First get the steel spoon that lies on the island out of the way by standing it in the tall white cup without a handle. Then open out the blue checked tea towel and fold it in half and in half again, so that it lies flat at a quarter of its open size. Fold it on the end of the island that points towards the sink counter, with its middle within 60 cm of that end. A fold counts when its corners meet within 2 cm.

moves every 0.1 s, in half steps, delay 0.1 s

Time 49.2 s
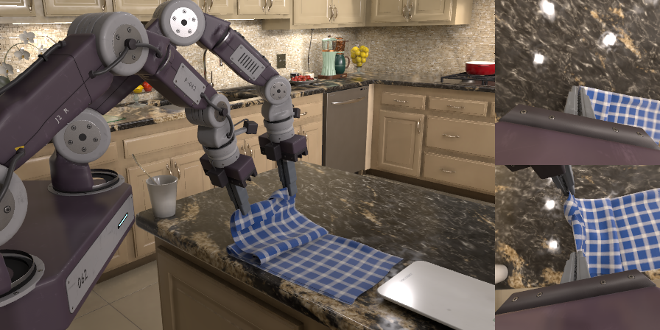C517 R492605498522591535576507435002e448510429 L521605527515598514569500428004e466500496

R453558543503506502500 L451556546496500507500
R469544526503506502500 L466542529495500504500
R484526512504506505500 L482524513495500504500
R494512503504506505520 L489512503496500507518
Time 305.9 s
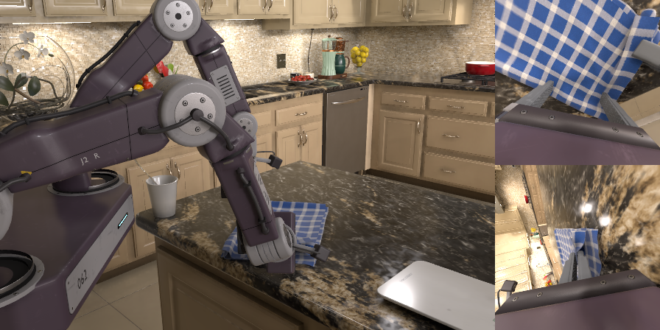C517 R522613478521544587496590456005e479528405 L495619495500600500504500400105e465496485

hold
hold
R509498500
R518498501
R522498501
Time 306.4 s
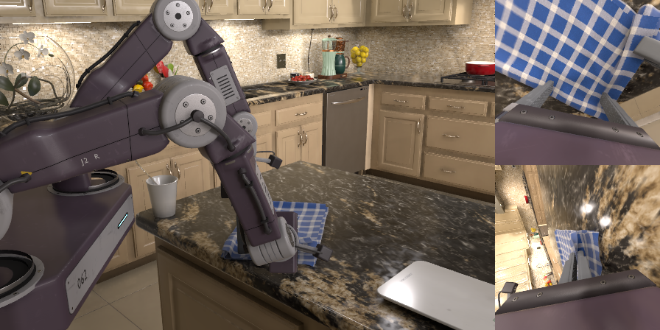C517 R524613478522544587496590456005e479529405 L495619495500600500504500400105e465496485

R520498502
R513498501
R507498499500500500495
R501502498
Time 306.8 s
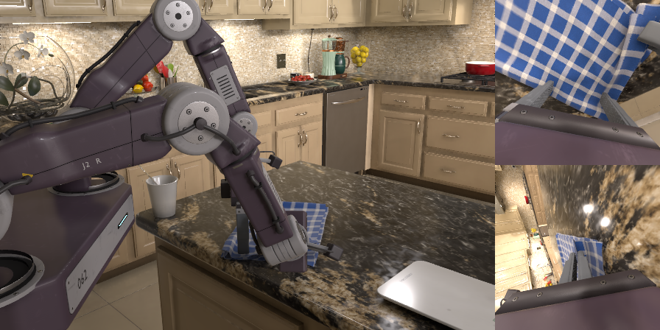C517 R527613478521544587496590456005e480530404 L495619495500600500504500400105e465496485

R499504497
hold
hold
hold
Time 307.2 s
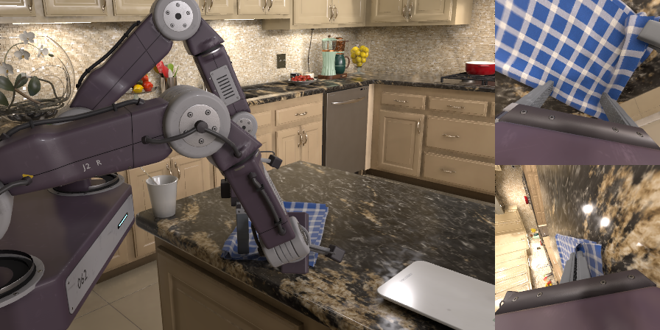C517 R528614478521544587496590456003e480531404 L495619495500600500504500400105e465496485

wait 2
R498498492500504500500
R495500484498508499500
R493500480497510501500
R493500480497510501500
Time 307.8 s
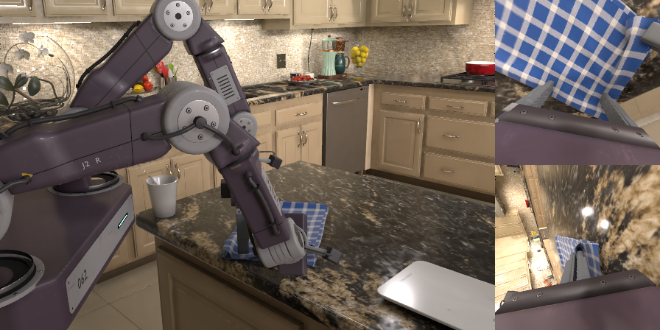C517 R527614476525545586494589455003e480528404 L495619495500600500504500400105e465496485

R494502483497510501500
R496504486497512501500
R495504488495512502500
R495506488495510502500
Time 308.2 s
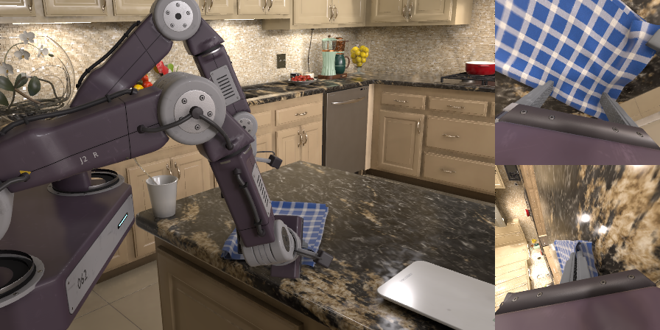C517 R526615473532547582489588454003e479525405 L495619495500600500504500400105e465496485

R496504491497506501500
hold
hold
hold
hold
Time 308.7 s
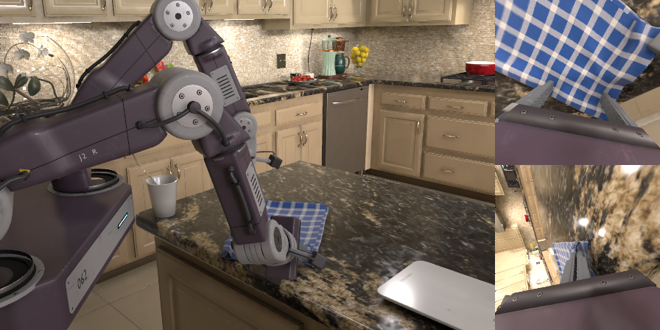C517 R526615472534548581488587453003e478525405 L495619495500600500504500400105e465496485

R500498500497502501510
R500496500496502503505
R499498502
hold
R500500500
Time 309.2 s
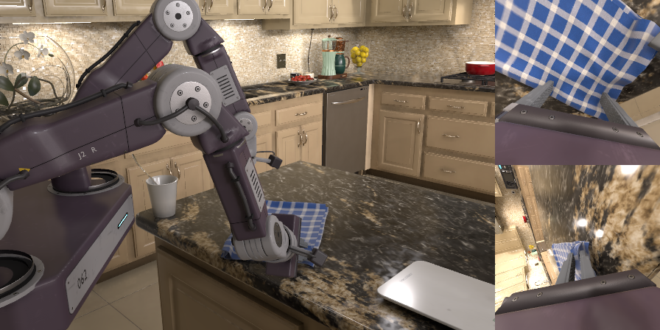C517 R526615472534550580486586451005e478524406 L495619495500600500504500400105e465496485

R502500497
R510500494
R520500493
R525498491
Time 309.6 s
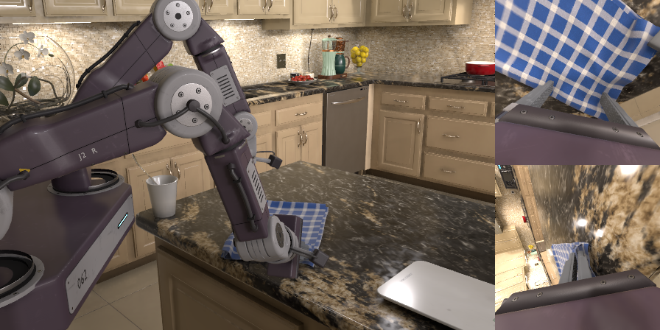C517 R528616471534550580487586451005e479525405 L495619495500600500504500400105e465496485

R526498490
R527498488
R527498488
R527498488
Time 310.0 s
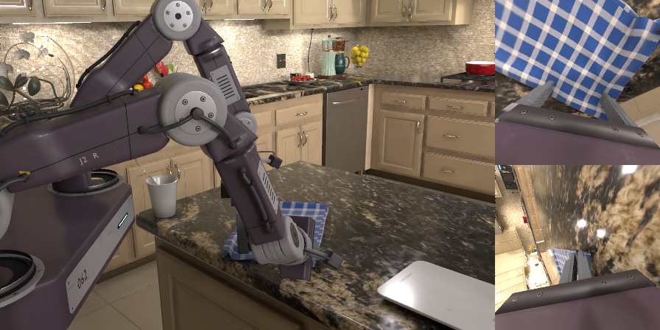C517 R534616469534550580486586451005e480527402 L495619495500600500504500400105e465496485

R527498488500500500504
R534494484
R537492482
R524492486
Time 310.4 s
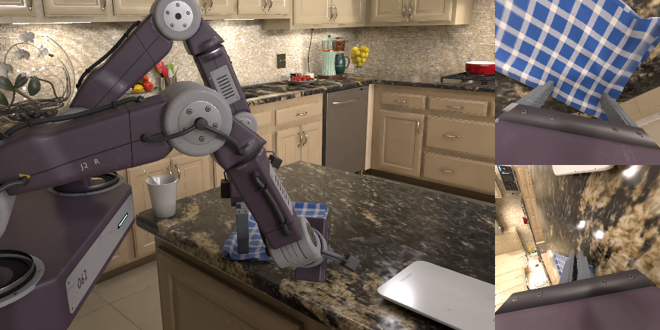C517 R541615467534550580486586451009e482530399 L495619495500600500504500400105e465496485

hold
hold
hold
hold
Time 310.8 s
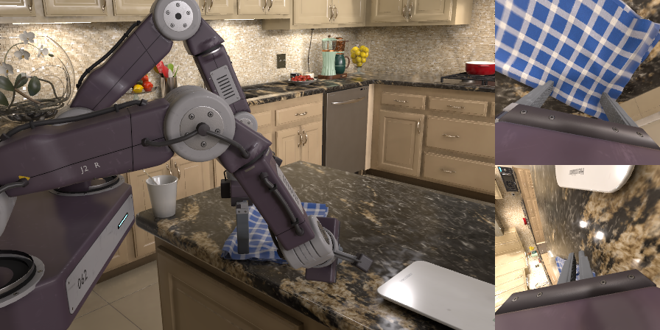C517 R543614466534550580486586451009e482530399 L495619495500600500504500400105e465496485

hold
L498478499
L500456504
R498498499 L516456534
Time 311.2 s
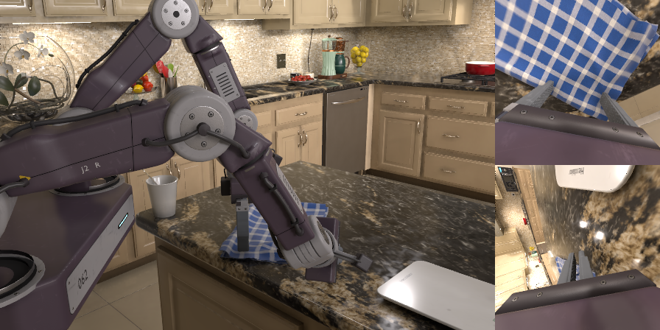C517 R543615466534550580486586451009e482530399 L495615495500600500504500400105e462493484

L532470566
L541482582
L545486584
L545496584
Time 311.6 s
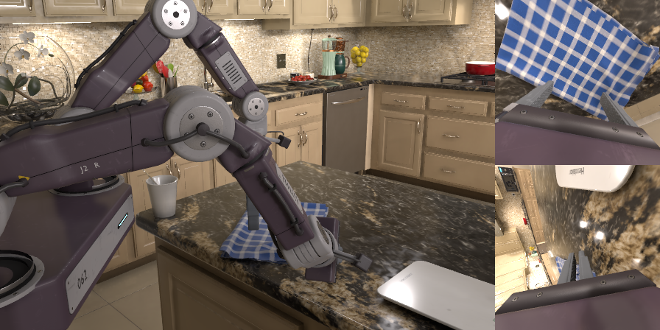C517 R543615466534550580486586451009e482530399 L503610511500600499504499400105e463496492

L543508583
L543514583
L539516579
L525528550
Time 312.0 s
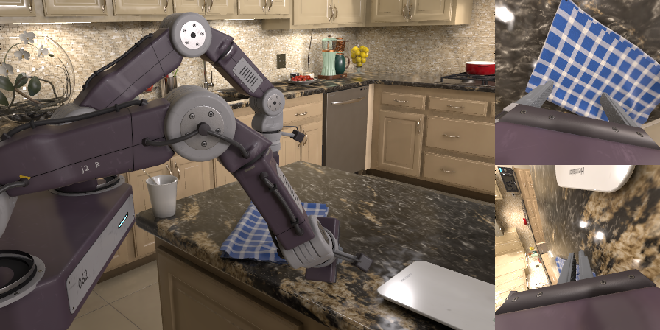C517 R543615466534550580486586451009e482530399 L512613529499600499504499400105e469508502

L509538517
L500532500
L497516496
hold
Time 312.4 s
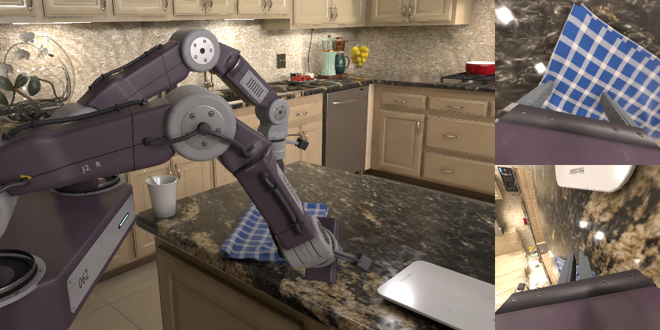C517 R543615466534550580486586451009e482530399 L514619531500600500504500400105e471512504

L498502499
L499502506
L499500513
L501500523
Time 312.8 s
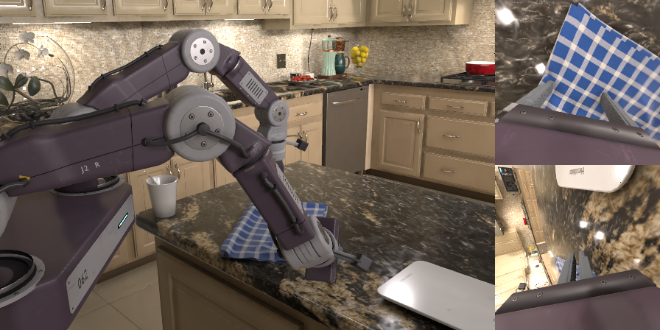C517 R543615466534550580486586451009e482530399 L514619533500600500504500400105e471513504

L500500532
L501500535
L501500535
L501500535
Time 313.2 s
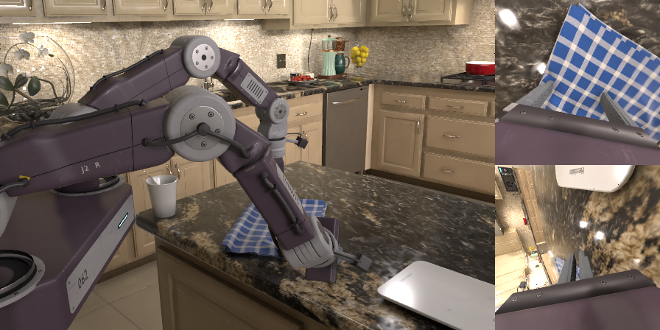C517 R543615466534550580486586451009e482530399 L514620540500600500504500400105e471517508

L501500535
L499500527
L500500516
L501500507
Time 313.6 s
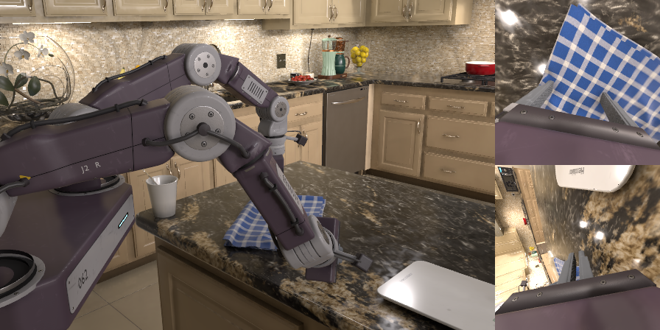C517 R543615466534550580486586451009e482530399 L515620546500600500504500400105e471521511

L497496501
L497472501
L498448499
L498456499
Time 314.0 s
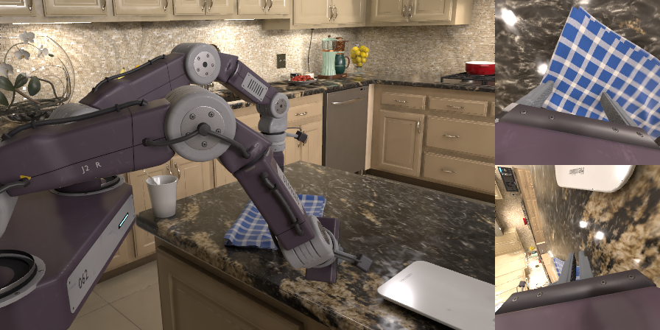C517 R543615466534550580486586451009e483530399 L515614546500600500504500400105e470518510

hold
L497496496
hold
hold
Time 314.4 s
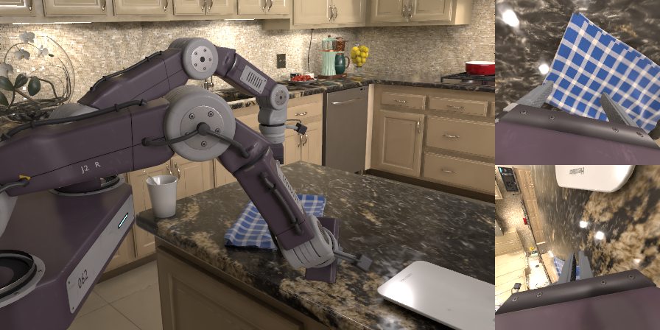C517 R543615466534550580486586451009e482530399 L515612546500600500504500400105e469517510

R482470492
R463448489497496496511
R440458510487478482500
R421482536476460466500
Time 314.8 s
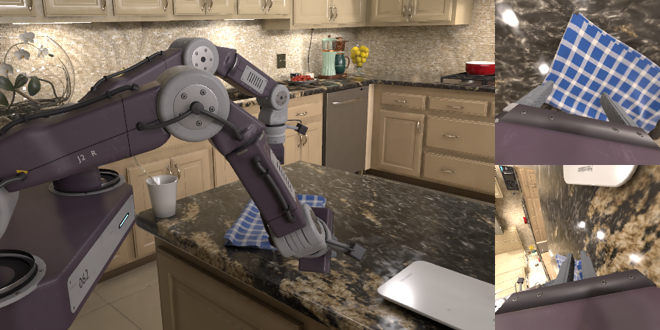C517 R537608466532551580494585448020e479521399 L515612546500600500504500400105e469517510

R412496547468450459500
R410498551468448459500
R409498548468446459500
R409498545468448459500
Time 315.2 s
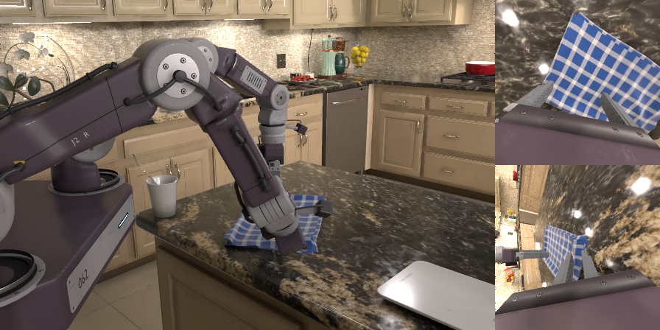C517 R518607476520562576540566436020e472513406 L515612546500600500504500400105e469517510

R411498544469448457500
R413498545469448457500
R413498545468448459500
R413498545466450458500 L498498499
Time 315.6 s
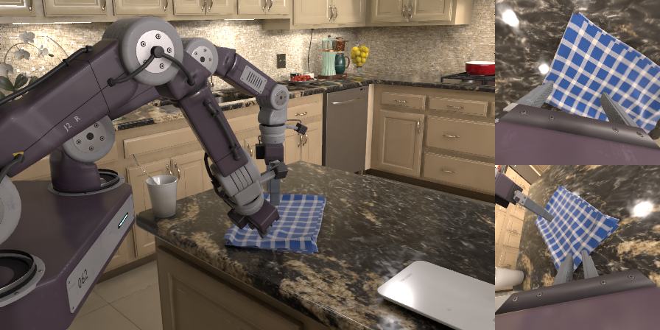C517 R500607486514573566579532447020e461507415 L515612546500600500504500400105e469517510

R414498544466450458500
R419498539470452463500
R450498525481470476500
hold
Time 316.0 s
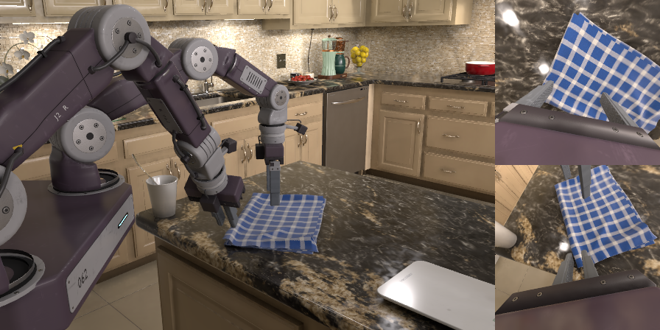C517 R485607495516582555596500472020e449503422 L515612546500600500504500400105e469517510

hold
R498500495502500501500
hold
R497498498
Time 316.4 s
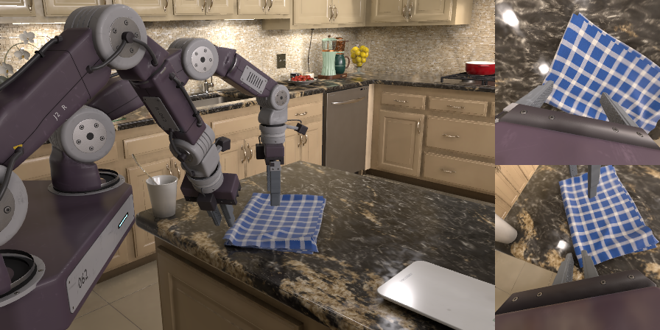C517 R485607494516582555596500472020e449503422 L515612546500600500504500400105e469517510

hold
hold
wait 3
R497500496
hold
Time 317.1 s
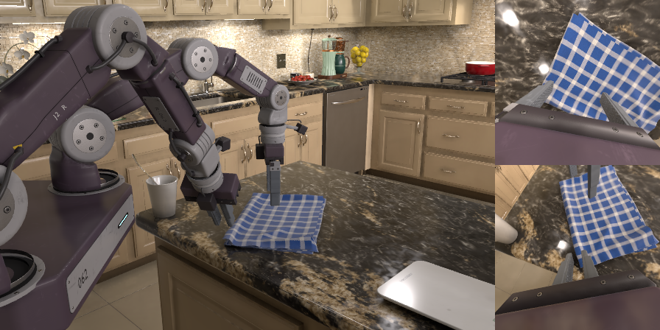C517 R485607495516582555596500472020e449503422 L515612546500600500504500400105e469517510

hold
hold
R534500501505498498489 L498458499500478500505
R571502503508498498500 L495424497501454498500
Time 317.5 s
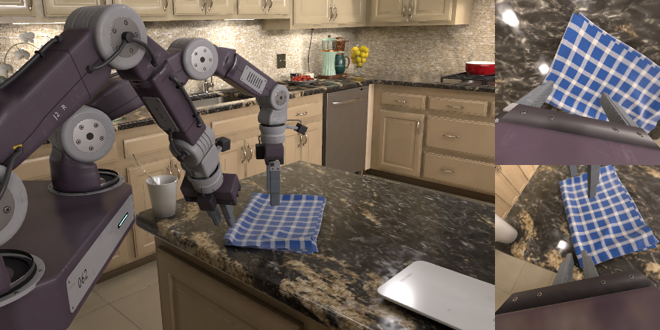C517 R488607495516581556596500473020e451505422 L515609546500600500510500400110e469516510

R589504504510498499500 L474426490509438491500
R588502506511498497500 L450446483515430485500
R586502506512496495500 L435452482519424483500
R587500507512496495500 L432454483520424481500
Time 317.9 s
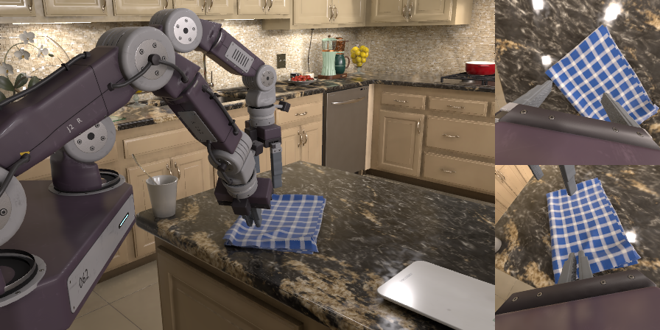C517 R506609496516577562597501475008e462514421 L507597544507599511557505418110e458497502

R589500508511498497500 L433456481520424481500
R592502508511498497500 L433458481519424483500
R592502508512498495500 L432458483519424483500
R584504505512498495500 L432460483518426485500
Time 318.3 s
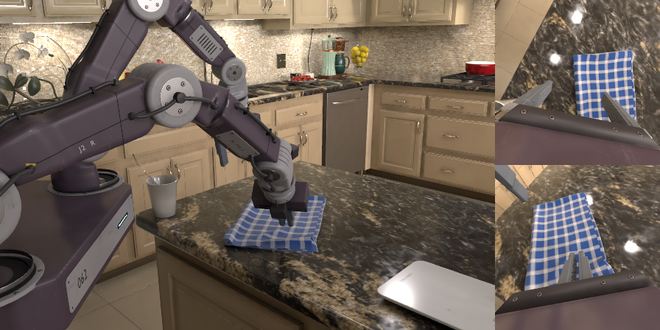C517 R525610498515572568597501477008e471528419 L493588541510595531592503462110e445484490

R551510503 L430476486518432492500
R519518499 L430496491519438503500
R503524499 L429506495518440508500
R499524497501502498500 L428506494517442510500
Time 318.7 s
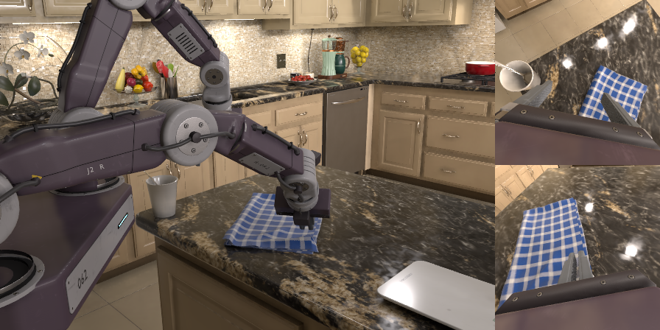C517 R532614499515570570598500478008e475539418 L478586538494590544600503509110e442481484

R497514489 L430506491517442507500
R495504481 L429506488517442507500
R494498478 L430504486518442508500
R493496480 L430504486518442508500
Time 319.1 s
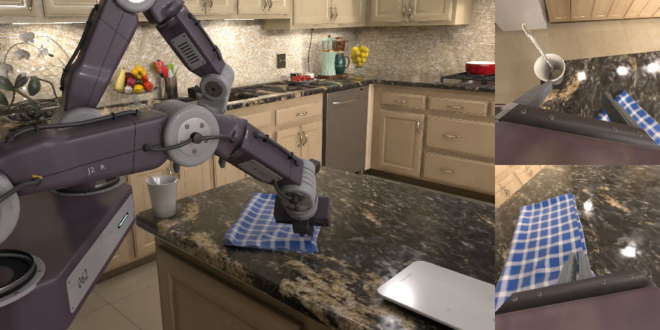C517 R532616496516570570597500477008e475537417 L464587536470583547587503549110e446483484

R493498480 L430506486517442507500
R493498480 L434506486515446506500
R494500485 L457502490509466505500
hold
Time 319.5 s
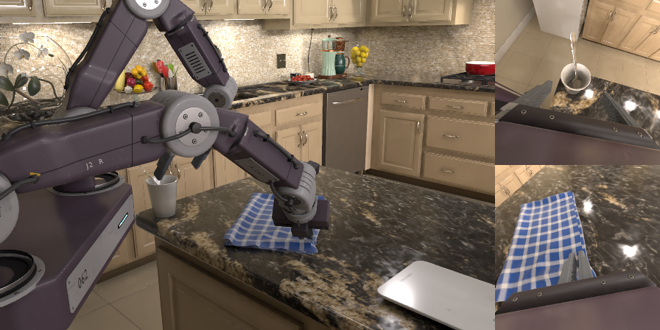C517 R531616493516570570597500477008e475533415 L451589534451577541564500577110e450486487

L496498495502498501500
hold
L498498499500500500500
L498498499
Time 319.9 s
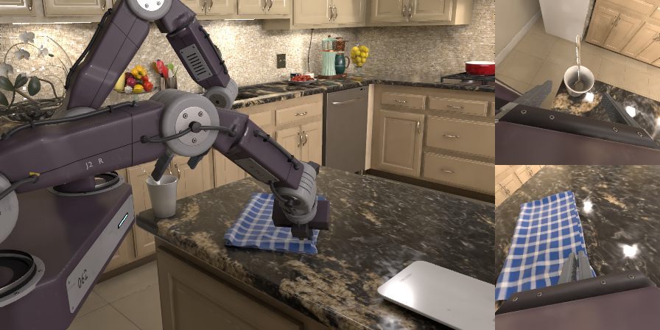C517 R531616492516570570597500477008e475533415 L451589534450576541563500578110e451486487

hold
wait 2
R497496498
hold
hold
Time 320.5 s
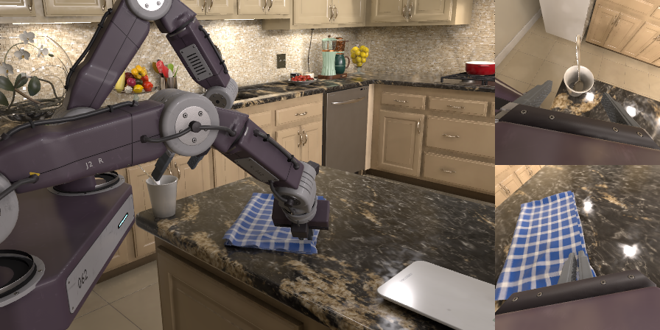C517 R531616493516570570597500477008e475533415 L451589534450577540563500578110e451486487

R498498499
hold
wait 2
R498480499
R497466496500500500503
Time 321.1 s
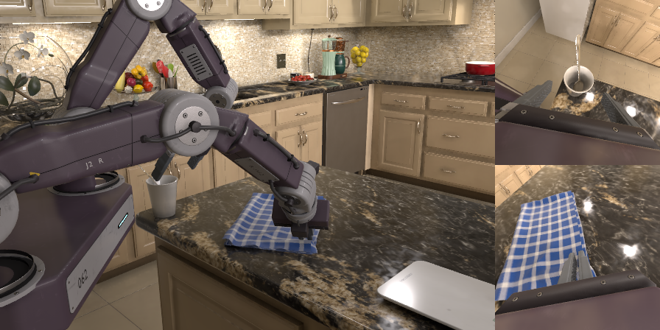C517 R531615493516570570597500477008e475532415 L451589534450577540563500578110e451486487

R494474474500500500503
R489490450500500500503
R488496439500500500503
R489498441500500500496
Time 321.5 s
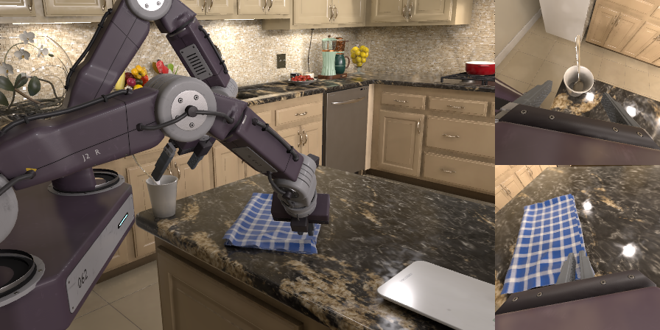C517 R530611486517570570597500477011e475524411 L451589534450577540563500578110e451486487

R491498463
R494500485
hold
hold
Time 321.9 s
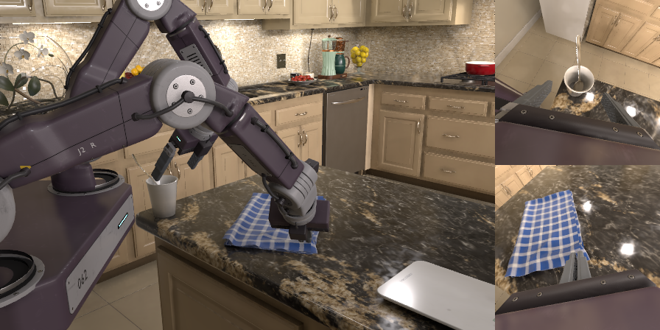C517 R529611480517570570597500477004e475522409 L451589534450577540563500578110e451486487

hold
hold
R494470465500500500529 L480526512
R489444430500502500540 L461556529
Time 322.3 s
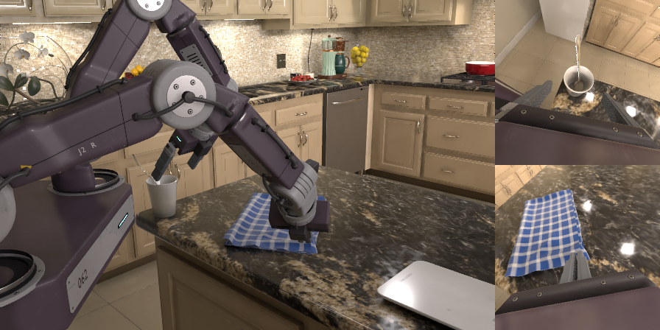C517 R529611479516570570597500477004e475520407 L451589534450577541563500578110e451487489

R488446411495512504540 L450568536
R487464408489522508540 L452566533
R488472406486528508500 L463554525
R487472404486530508500 L474538518
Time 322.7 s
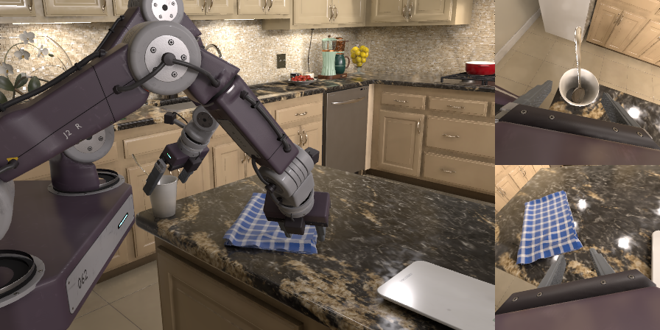C517 R527601461522573564594501466055e469504398 L441604541449576540563501578110e456494499

R487472399486532508500 L483520509
R487472399486532508500 L489508503500500500484
R486474401486530508500
R486474401483530509500 L498500499501500498474
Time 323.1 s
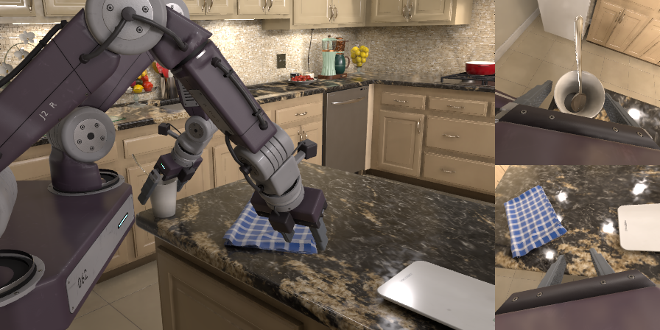C517 R525595441531580551584502445055e461493391 L439608544449576540563501578094e456496502

R486474401483532509500
R487476408486530508500
R492484441491520504500
R495494476
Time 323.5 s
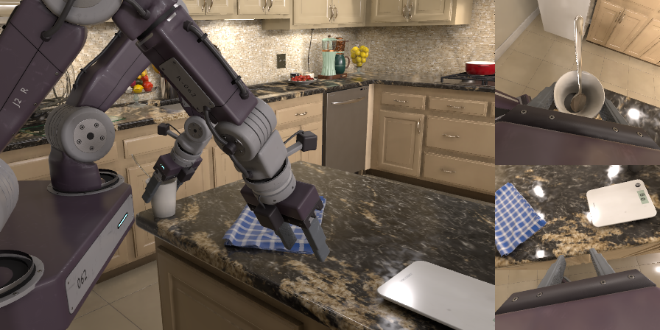C517 R523590422536586536570501429055e453487386 L439608544450577540563500578082e456496502

hold
L498500499500500500490
hold
hold
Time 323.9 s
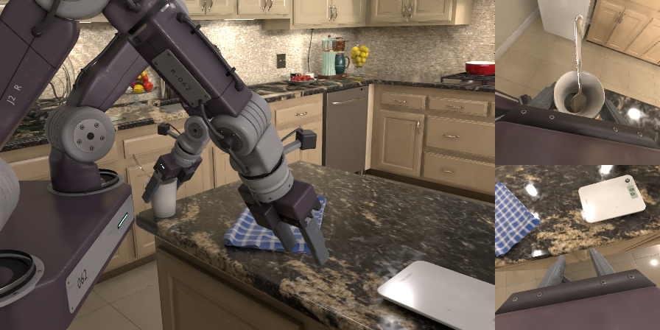C517 R523590421536586535569500428055e453487386 L439608544450577540563501578082e456496502

hold
hold
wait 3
L498478499
L501456498500502500500
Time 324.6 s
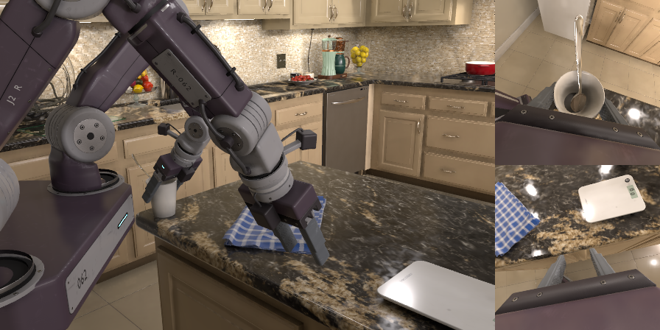C517 R523590421536587534569500428055e453487386 L439606544450577540563500578081e455495501

L515442490500508500500
L531440481502514501500
L543450476502520501500
L550468473500524500500
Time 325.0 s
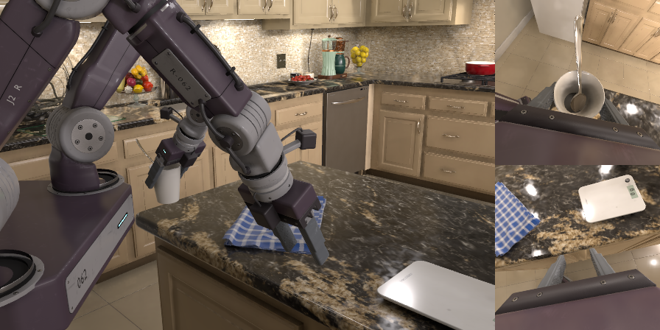C517 R523590421536587534569500428055e453487386 L445595541454576545570500571081e450487492

L557484472500526500500
L562494470500528500500
L566498468500530500500
L571498464498532499500
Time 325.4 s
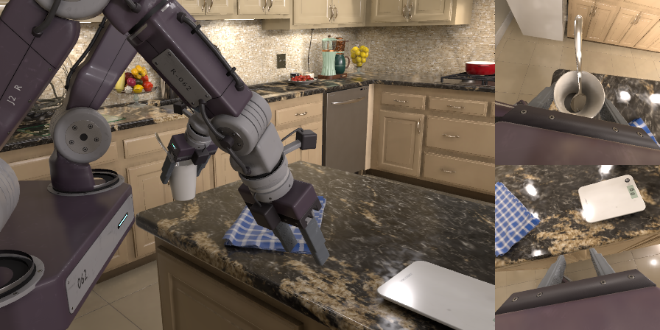C517 R523590421536587534569500428055e453487386 L458593535464576554583500555081e453486485

L574498461498532499500
L577500460500534500500
L580500460500536500500
L583498457498538499500
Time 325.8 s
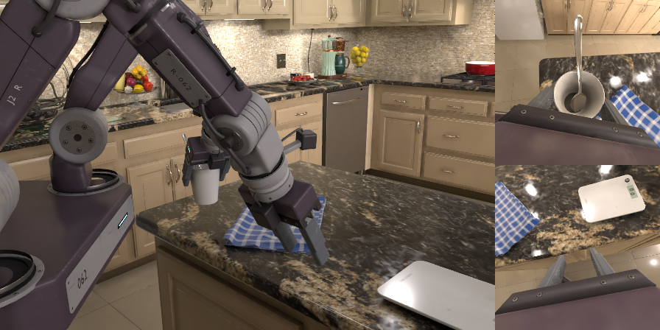C517 R523590421536587534569500428055e453487386 L474593527478576561594501533081e456487478

L586498456498540499500
L587500455500540500500
L587500455501540498500
L590498454499540497500
